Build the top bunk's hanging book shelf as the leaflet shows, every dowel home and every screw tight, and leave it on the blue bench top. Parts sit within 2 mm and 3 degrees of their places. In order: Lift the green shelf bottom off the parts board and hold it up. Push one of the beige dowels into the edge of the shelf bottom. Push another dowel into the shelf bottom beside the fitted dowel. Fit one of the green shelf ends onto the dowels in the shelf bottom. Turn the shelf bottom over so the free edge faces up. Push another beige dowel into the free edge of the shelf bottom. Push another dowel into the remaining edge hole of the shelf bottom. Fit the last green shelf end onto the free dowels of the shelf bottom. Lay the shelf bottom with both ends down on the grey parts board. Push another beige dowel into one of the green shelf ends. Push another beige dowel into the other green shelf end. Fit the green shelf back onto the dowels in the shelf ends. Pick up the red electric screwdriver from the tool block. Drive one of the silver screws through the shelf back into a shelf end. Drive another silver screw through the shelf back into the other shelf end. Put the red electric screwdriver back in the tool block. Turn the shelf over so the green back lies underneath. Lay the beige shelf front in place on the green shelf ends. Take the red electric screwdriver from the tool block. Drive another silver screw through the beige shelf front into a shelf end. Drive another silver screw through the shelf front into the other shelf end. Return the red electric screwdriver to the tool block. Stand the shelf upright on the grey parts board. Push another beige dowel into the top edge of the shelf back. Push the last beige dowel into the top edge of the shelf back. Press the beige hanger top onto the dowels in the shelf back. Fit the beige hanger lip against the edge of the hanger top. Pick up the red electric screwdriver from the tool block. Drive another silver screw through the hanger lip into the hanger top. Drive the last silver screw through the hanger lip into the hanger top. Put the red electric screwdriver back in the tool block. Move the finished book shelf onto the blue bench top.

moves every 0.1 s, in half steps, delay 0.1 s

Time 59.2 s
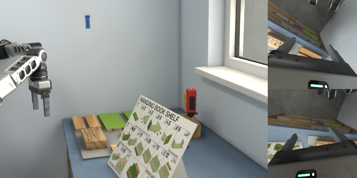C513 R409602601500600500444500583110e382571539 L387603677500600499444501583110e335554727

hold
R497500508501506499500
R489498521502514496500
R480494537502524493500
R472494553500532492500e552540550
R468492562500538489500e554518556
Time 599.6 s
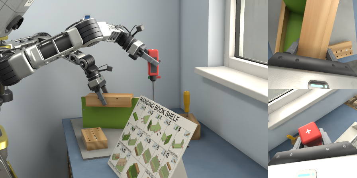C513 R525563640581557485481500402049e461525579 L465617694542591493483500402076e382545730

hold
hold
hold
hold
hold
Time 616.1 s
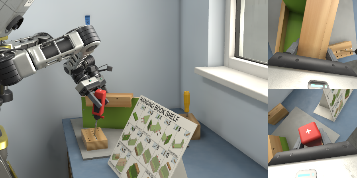C513 R467607641561574471456502410048e457531598 L465617694542591493483500402076e382545730

R515514489507500513500
R513514491507500513500
R512512492505500512500
R510510493505500509500
R507506496503500506500
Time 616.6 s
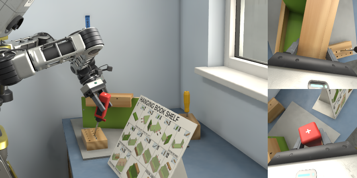C513 R470610638552582476456503410047e461533590 L465617694542591493483500402076e382545730

R503504497501500501525
R500500500500500500500
hold
R500500500
hold
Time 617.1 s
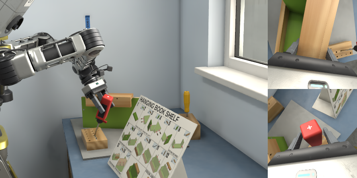C513 R471611638552582477456503410072e461534589 L465617694542591493483500402076e382545730

hold
R497498500
R490486504
R481470509
R477458510e488472508
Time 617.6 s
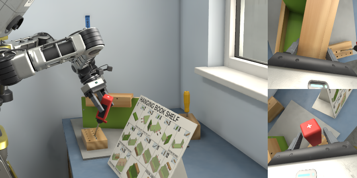C513 R469608639552582477456503410072e461532590 L465617694542591493483500402076e382545730

R475448512e486466508
R473436512501504501500
R473434512505510506504
R486456502511522515500
R502482493517536522500
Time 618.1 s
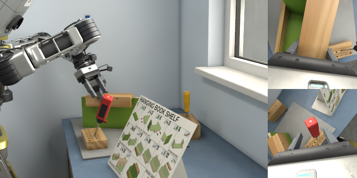C513 R462593641546586476448504415076e458524589 L465617694542591493483500402076e382545730

R512498486523546528500
R513500485527550532500
R515500486527552532500e519518441
R513498488527552532500
R515496489527552532500
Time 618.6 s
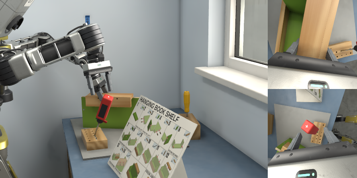C513 R465592638510599486415501448076e464530574 L465617694542591493483500402076e382545730

R515496489527552532500
R516494491527552532500
R516494494527552532500
R516492494527550532500e501522439
R517492492526550531500e498524439
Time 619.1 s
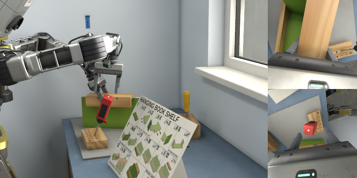C513 R470591636479597515402480491076e466537557 L466617694542590493483500402076e382545730

R516492494523544528500e497526446
R514496495519536523500
R509508498512524516500
R504518499508514509500
R503514500
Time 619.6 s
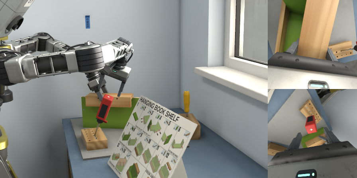C513 R473591634469588536409462515076e465544546 L465617694542591493482500402076e382545730

R501504499500502500500
hold
hold
hold
hold
hold
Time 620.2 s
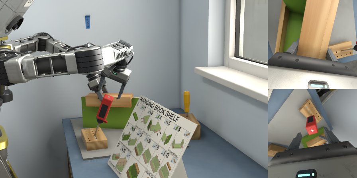C513 R473592634469588537409462516076e465544546 L466617694542591493483500402076e382545730

hold
hold
hold
hold
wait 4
R497516506503494500500
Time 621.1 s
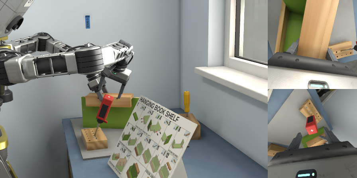C513 R473592634470588537409462516076e465544546 L465617694542591493482500402076e382545730

R494532511506490500500
R487544512504492499500
R481550512
R477558513e504520510
R477560513e504518513
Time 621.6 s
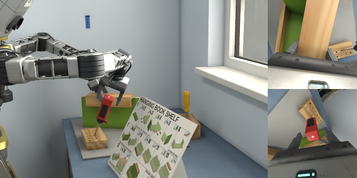C513 R469604637468587537408462510076e466549548 L465617694542591493482500402076e382545730

R478554512e502516509
R483546511
R487532509
R491520505
R496508501
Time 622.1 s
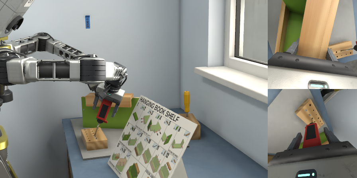C513 R465615640468587537408462510076e467553550 L465617694542591493482500402076e382545730

R500504500500498500460
R501500499500498500460
R500500500500500500460
R500500500500502500460
R501500499500500500490
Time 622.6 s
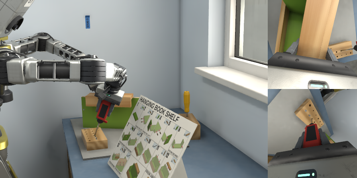C513 R465615640468587537408462510042e467554551 L465617694542591493482500402076e382545730

R500500500500500500490
R500500500500500500490
hold
R500500500500500497500
R493496504495500491500
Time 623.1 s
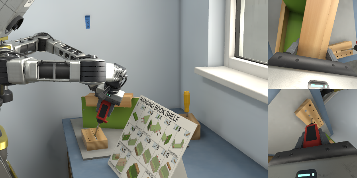C513 R465615640468587538408462509042e467554550 L465617694542591493482500402076e382545730

R487492509491500484500
R481490512488500478500
R480486513488500478500
R481482512490500480500
R484476509492500486500
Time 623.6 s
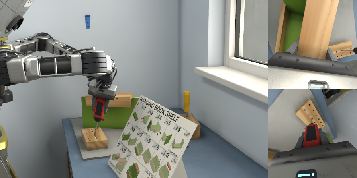C513 R460612643484594529403479513042e467546557 L465617694542591493482500402076e382545730

R490466507493500490500
R491460505496498493500e497466514
R493458501497492494500
R494458497497482494500
R495466494498466491500
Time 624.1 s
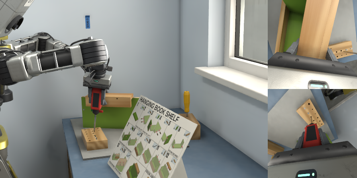C513 R457602644489597524401487507042e467539559 L465617694542591493482500402076e382545730

R495478491499452490500
R496484487498444489500
R496484484499440487500e499494501
R496484487500444489500e497488500
R496488490499452490500
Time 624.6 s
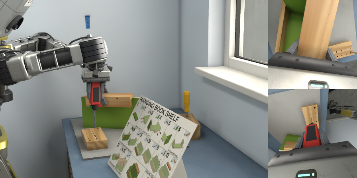C513 R456598641490598517409498458042e466537559 L465617694542591493482500402076e382545730

R498506491497468494500
R499520496500484497500
R499518499500494500500
R500504500500498500500
hold
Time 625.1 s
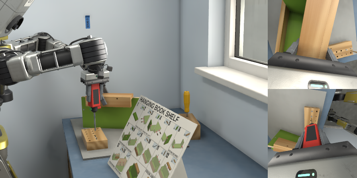C513 R456600639490598515417500444042e467538560 L465617694542591493482500402076e382545730

hold
R500498500
hold
hold
hold
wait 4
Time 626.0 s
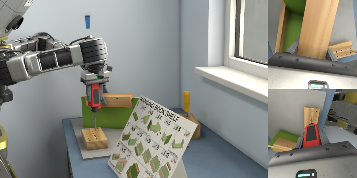C513 R456600639490598515417500444042e466538560 L465617694542591493482500402076e382545730

hold
hold
hold
hold
hold
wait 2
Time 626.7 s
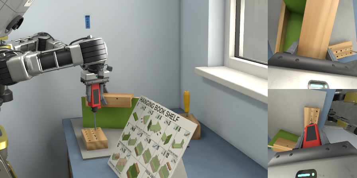C513 R456600639490598515417500444042e466538560 L465617694542591493483500402076e382545730

hold
hold
hold
hold
hold
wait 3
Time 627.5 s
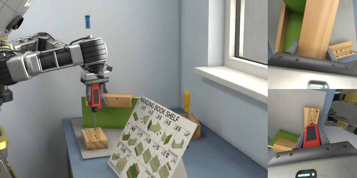C513 R456600639490598515417500444042e466538560 L466617694542591493482500402076e382545730

hold
hold
hold
hold
hold
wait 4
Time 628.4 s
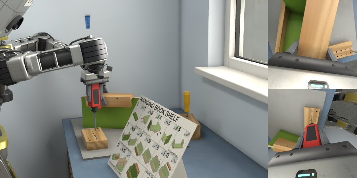C513 R456600639490598515417500444042e466538560 L465617694542591493482500402076e382545730

hold
hold
hold
hold
hold
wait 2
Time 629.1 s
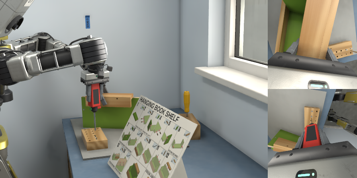C513 R456600639490598515417500444042e466538560 L465617694542591493482500402076e382545730

hold
hold
hold
hold
hold
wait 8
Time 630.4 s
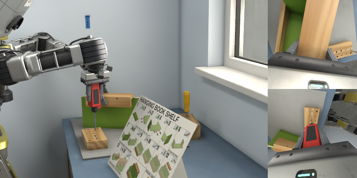C513 R456600639490598515417500444042e466538560 L465617694542591493482500402076e382545730

hold
hold
hold
hold
hold
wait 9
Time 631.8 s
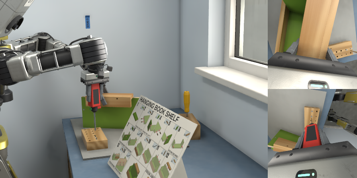C513 R456600639490598515417500444042e466538560 L465617694542591493482500402076e382545730

hold
hold
hold
hold
hold
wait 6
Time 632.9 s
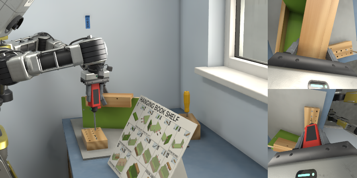C513 R456600639490598515417500444042e466538560 L465617694542591493482500402076e382545730

hold
hold
hold
hold
hold
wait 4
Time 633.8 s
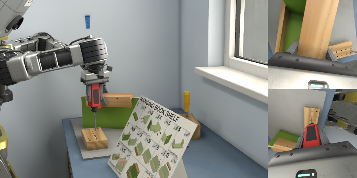C513 R456600639490598515417500444042e466538560 L465617694542591493482500402076e382545730

hold
hold
hold
hold
hold
hold
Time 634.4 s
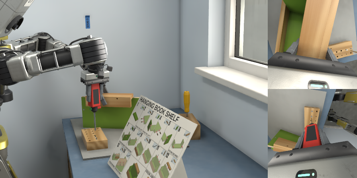C513 R456600639490598515417500444042e466538560 L465617694542591493482500402076e382545730

hold
hold
R500512500
R499524501499500499500
R499526501
R500518500
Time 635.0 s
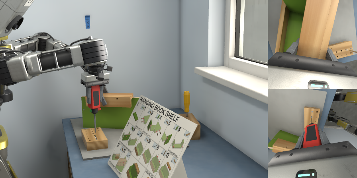C513 R456604640490599514417500444042e467540561 L466617694542591493482501402076e382545730

R500514500
R500512500
R499516499
R501518499
hold
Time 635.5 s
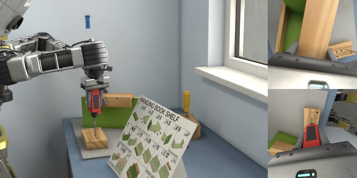C513 R456606640490598514417500444042e467541561 L465617694542591493482501402076e382545730

hold
hold
hold
hold
hold
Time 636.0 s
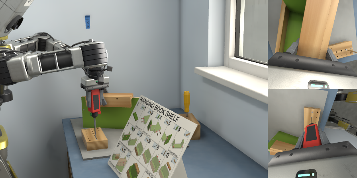C513 R456606640490598515417500444042e467542561 L465617694542591493482501402076e382545730

R501506499
R500494497
R499482499
R500468500
R500460500
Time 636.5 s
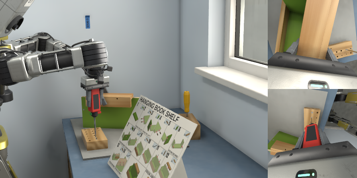C513 R456604640490599514417500444042e467540560 L465617694542591493482500402076e382545730

R500454500e494474500
R501454501e494474500
R499460501e496480501
R499476501e499492499
R500490500e499496501
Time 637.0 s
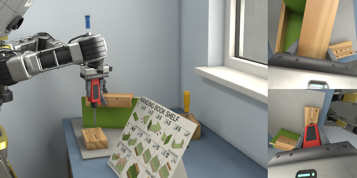C513 R456594640491599514417500444042e466535560 L465617694542591493482500402076e382545730

Re500500500
hold
hold
hold
hold
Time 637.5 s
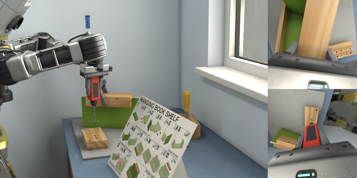C513 R456593640491599514417500444042e466535560 L465617694542591493482500402076e382545730

hold
hold
hold
hold
hold
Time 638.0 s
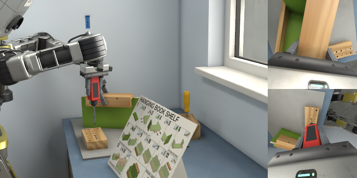C513 R456593640491599514417500444042e466535560 L465617694542591493483500402076e382545730

hold
hold
hold
hold
hold
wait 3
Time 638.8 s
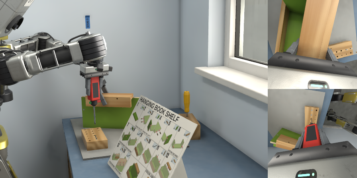C513 R456593640491599514417500444042e466535560 L465617694542591493482500402076e382545730

hold
hold
hold
hold
hold
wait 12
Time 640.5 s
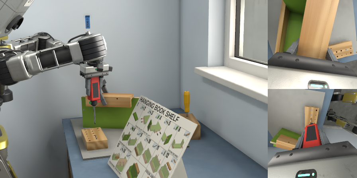C513 R456593640491599514417500444042e466535560 L465617694542591493482501402076e382545730

hold
hold
hold
hold
hold
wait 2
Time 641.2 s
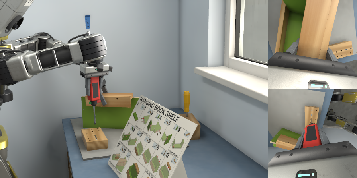C513 R456593640491599514417500444042e466535560 L465617694542591493482500402076e382545730

hold
hold
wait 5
R500514500
R500528500
R501536499
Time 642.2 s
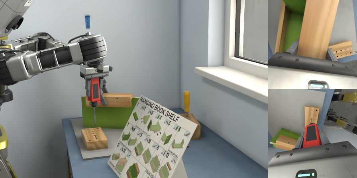C513 R456597640491599514417500444042e466537560 L465617694542591493482500402076e382545730

R501536499
R501534499e501510504
R499530499
R500516500
R500504500
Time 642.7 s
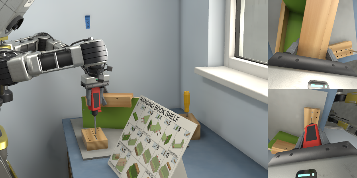C513 R456605639491599514417500444042e467540561 L465617694542591493482500402076e382545730

hold
hold
hold
hold
hold
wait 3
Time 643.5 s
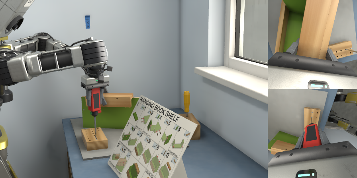C513 R456605640491599514417500444042e467540561 L465617694542591493482500402076e382545730

hold
hold
hold
hold
hold
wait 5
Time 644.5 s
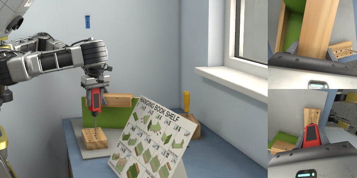C513 R456605639491599514417500444042e467540561 L465617694542591493483500402076e382545730

hold
hold
hold
hold
hold
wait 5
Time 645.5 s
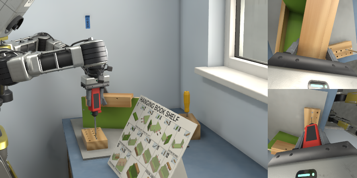C513 R456605639491599514417500444042e467540561 L465617694542591493482500402076e382545730

hold
hold
hold
hold
hold
hold
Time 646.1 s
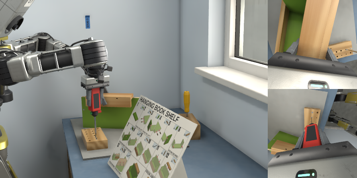C513 R456605639491599514417500444042e467540561 L465617694542591493483500402076e382545730

hold
hold
hold
hold
hold
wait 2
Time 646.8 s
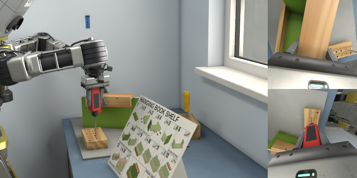C513 R456605639491599514417500444042e467540561 L465617694542591493483500402076e382545730

hold
hold
hold
hold
hold
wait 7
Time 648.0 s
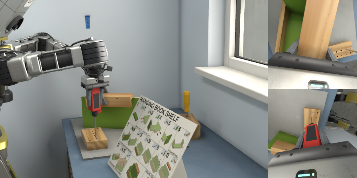C513 R456605639491599514417500444042e467540561 L465617694542591493483500402076e382545730

hold
hold
hold
hold
hold
hold
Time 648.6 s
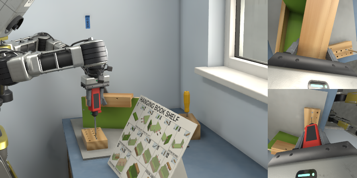C513 R456605639491599514417500444042e467540561 L465617694542591493483500402076e382545730

hold
hold
hold
hold
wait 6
R499502501
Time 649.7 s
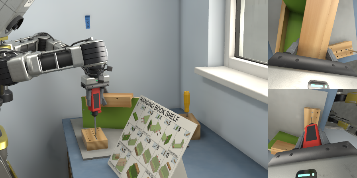C513 R456605639491599514417500444042e467540561 L465617694542591493482500402076e382545730

R497504500
R497508500
R500510500
R500512500
R501516499
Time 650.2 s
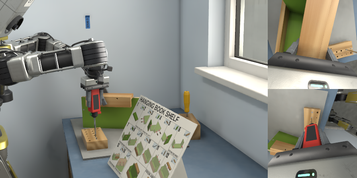C513 R456606640491598514417500444042e467541561 L466617694542591493482501402076e382545730

R500518497499500501500
hold
hold
hold
hold
